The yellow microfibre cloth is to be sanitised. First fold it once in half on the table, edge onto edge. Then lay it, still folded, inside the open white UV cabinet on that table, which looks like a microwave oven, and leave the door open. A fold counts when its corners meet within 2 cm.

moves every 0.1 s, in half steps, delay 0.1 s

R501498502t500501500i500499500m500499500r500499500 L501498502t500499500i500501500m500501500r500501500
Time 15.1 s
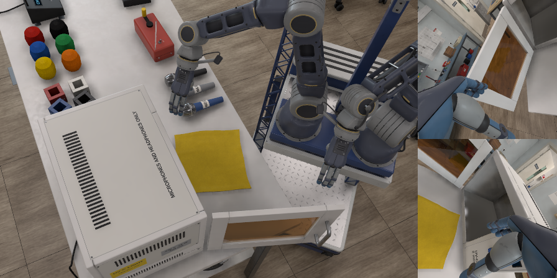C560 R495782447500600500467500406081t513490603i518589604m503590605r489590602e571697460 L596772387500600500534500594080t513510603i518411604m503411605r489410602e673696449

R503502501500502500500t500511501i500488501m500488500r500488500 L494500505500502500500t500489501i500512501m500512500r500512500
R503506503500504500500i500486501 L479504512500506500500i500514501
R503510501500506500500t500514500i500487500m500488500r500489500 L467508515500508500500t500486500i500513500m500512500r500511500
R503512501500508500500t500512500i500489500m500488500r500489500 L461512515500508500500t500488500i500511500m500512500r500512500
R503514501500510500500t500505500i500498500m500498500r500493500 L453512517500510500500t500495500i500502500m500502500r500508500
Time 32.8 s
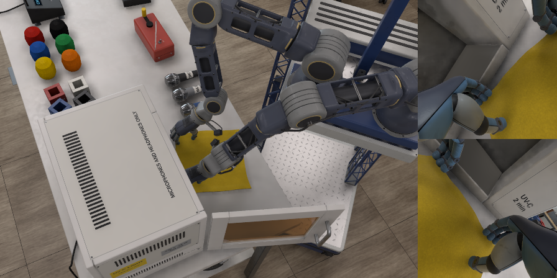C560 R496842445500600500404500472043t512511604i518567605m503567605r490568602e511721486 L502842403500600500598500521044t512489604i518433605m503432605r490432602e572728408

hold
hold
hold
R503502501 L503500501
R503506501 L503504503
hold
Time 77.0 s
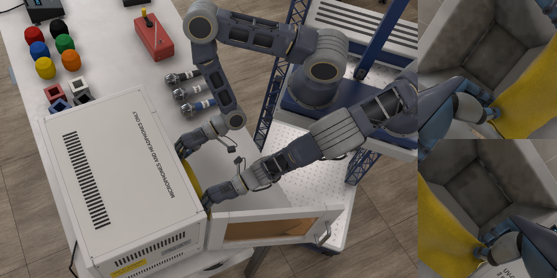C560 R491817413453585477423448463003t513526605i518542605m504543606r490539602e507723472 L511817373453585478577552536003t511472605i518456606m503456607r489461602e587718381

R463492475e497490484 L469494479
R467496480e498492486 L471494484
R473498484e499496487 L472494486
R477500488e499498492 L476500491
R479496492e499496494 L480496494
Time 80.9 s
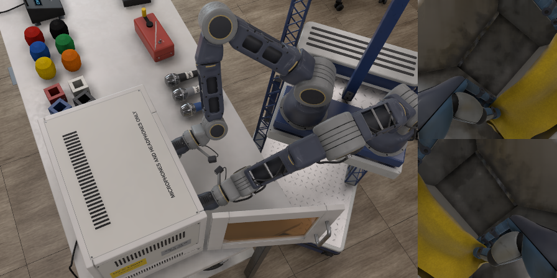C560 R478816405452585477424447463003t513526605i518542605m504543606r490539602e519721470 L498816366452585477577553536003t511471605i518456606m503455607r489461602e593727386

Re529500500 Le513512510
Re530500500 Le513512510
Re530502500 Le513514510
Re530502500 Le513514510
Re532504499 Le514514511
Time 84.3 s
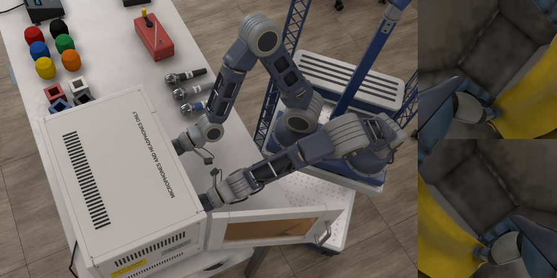C560 R474817404452585477424447463003t513526605i518542605m504543606r490539602e546729467 L494817364453585478577553536003t511472605i518456606m503455607r489461602e601745396

R472512486502500499500 L473510488500500500500
R469516485 L470516487
R468520483499500498500 L470520487502500499500
R468522483499500498500 L471522484
R467524486 L468522483499500498500
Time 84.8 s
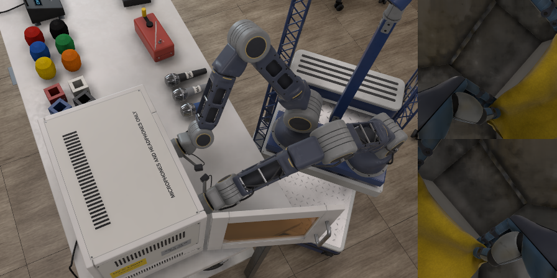C560 R466822399454586477423448462003t513526605i518542605m504543606r490539602e537735465 L486822360453586478578551536003t511472605i518456606m503456607r489461602e595753394

R467524486 L467524484
R467522484500500500500e467534495 L467524484
R469520485e471532493 L470522483
R472518486e474526492 L472520486500500500500
R475512489502500499500e479520492 L476514486
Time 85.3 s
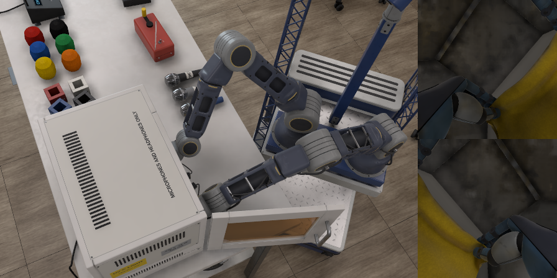C560 R457828395454586478423449462003t513526605i518542605m504543606r490539602e529743463 L477829355454586478578551536003t511472605i518456606m503456607r489461602e588765394

R479510492e483518492 L478510490
R483508492 L482508493500500500500
R486506493 L485506496
R489504494 L488502497
R489502494 L489500496
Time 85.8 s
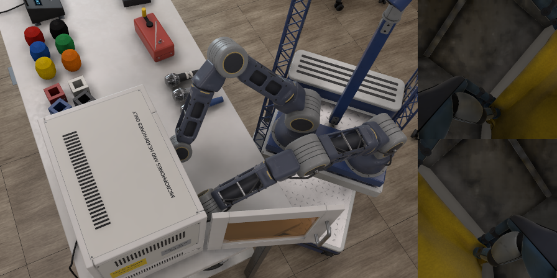C560 R452831392455586478422450462003t513526605i518542605m504543606r490539602e526747461 L471832353455587478579550536003t511472605i518456606m503456607r489461602e583772395

hold
R500500500
R503498501 L503498501
hold
hold
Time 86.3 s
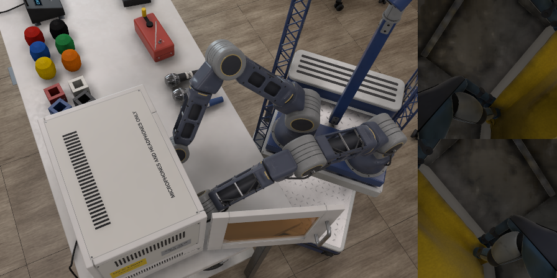C560 R450832392455586478422450462003t513526605i518542605m504543606r490539602e525748460 L470832352455586478578550536003t511472605i518456606m503456607r489461602e583773396

hold
Ri499504501m500504500r500504500
hold
Ri499504501m500504500r500505501
Ri498508501m500506501r500509503 L503498501502500499500
Ri498508501m500506501r501509503
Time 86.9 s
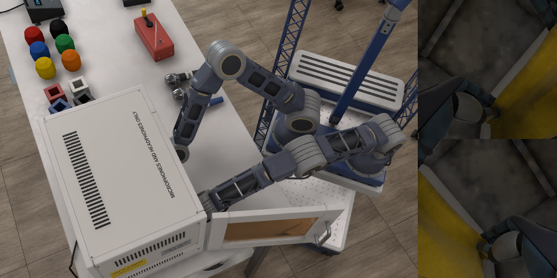C560 R450832392455586478422450462002t514539601i518554608m503553608r489546604e525748460 L470832352455587479579550536003t511472605i518456606m503456607r489461602e583773396

Ri499506500m500506500r501509503
Ri500506500m500506500r501509502
Ri500508500m500506500r501509501
Ri500510500m500507500r501507501
Ri500509499m500507500r500507500
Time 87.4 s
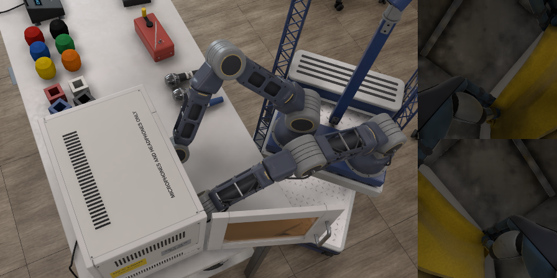C560 R450832392455586478422450462004t515550596i517569609m503564609r491560607e525748460 L470832352455587479579550537003t511472605i518456606m503456607r489461602e583773396

Ri500507499m500507500r500507500
Ri500506499m500507500r500507500
Rm500507499r500507500
Ri500505499m500507499r500507499 Li499497500m501496500r500496500
Ri500505499m500507499r499506499 Li499496501
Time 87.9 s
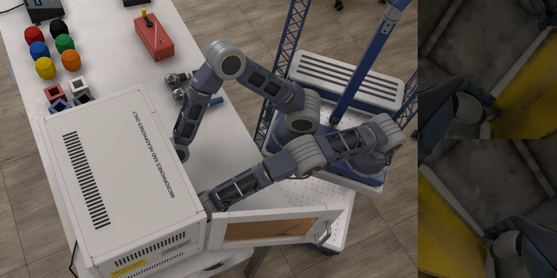C560 R450832392455586478422450462011t515551595i517573608m503575608r491570607e525748460 L470832352455587479579550537004t511470605i518454606m503454607r489460602e583773396

Rm500507499r499506499 Li499496501m501496500r500496500
Rm500507499r499507499 Li499490501m501495500r500491503
Ri501505499m500507498r500507499 Lm500495500r500491503
Rm500507498r500507498 Li499494500m500495499r501491503
Ri500505499m500506498r500506498 Li499494500m500494500r502491502
